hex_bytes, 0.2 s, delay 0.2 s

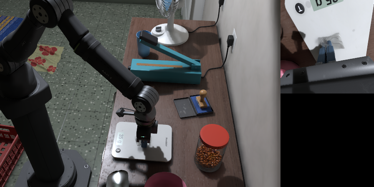R 19 907 667, 0 100 -3, 10 3 99, 2. Camera 1759, 0 70 72, 100 0 0

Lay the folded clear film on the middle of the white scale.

80280B7E3998806802F5C
